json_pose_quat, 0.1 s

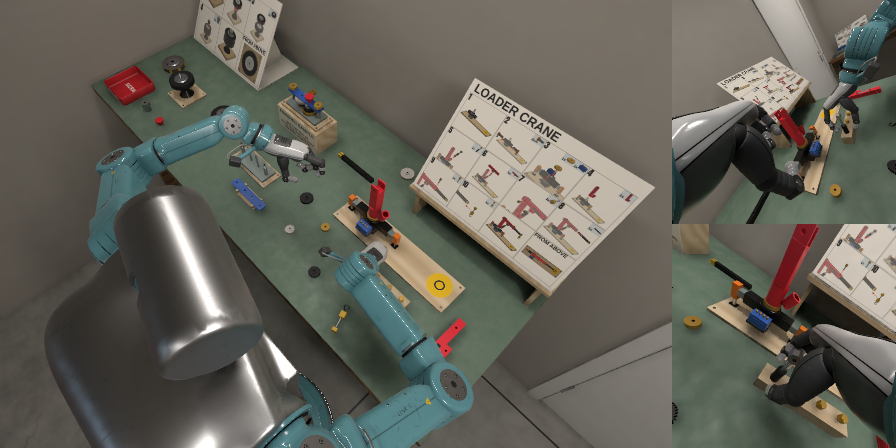R 463 30 54, -1 21 -98, 100 2 -1, 37, tips 15 21 124, 24 73 125, 6 73 125. L 464 247 205, 11 -41 -91, -64 67 -38, 31, tips 16 -15 107, 16 -78 108, 6 -44 74. Base. Camera 78 -275 1043, 35 39 -85, 74 -68 0
{"right": {"position": [0.463, 0.030, 0.054], "rotation": [0.078, -0.695, -0.711, -0.071], "gripper": 0.037, "thumb": [0.015, 0.021, 0.124], "index": [0.024, 0.073, 0.125], "middle": [0.006, 0.073, 0.125]}, "left": {"position": [0.464, 0.247, 0.205], "rotation": [0.020, 0.346, -0.913, 0.215], "gripper": 0.031, "thumb": [0.016, -0.015, 0.107], "index": [0.016, -0.078, 0.108], "middle": [0.006, -0.044, 0.074]}, "base": [0.000, 0.000, 0.000]}

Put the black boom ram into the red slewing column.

{"right": {"position": [0.463, 0.030, 0.053], "rotation": [0.077, -0.695, -0.711, -0.072], "thumb": [0.015, 0.022, 0.124], "index": [0.024, 0.072, 0.125], "middle": [0.006, 0.072, 0.125]}, "left": {"position": [0.464, 0.246, 0.204], "rotation": [0.020, 0.347, -0.913, 0.215], "index": [0.016, -0.079, 0.108]}}
